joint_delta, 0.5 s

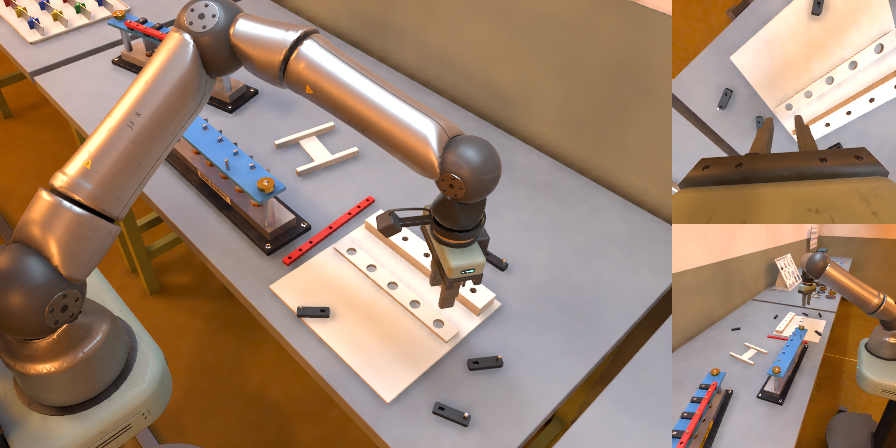R joints -16 60 -80 100 61 77 132, 476 -280 116, 0 0 -100, 50 87 0, 30. Torso joints 529. Camera 24 -569 782, 46 52 -72, 75 -66 -1

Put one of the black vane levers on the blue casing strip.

R637560560397539492528500
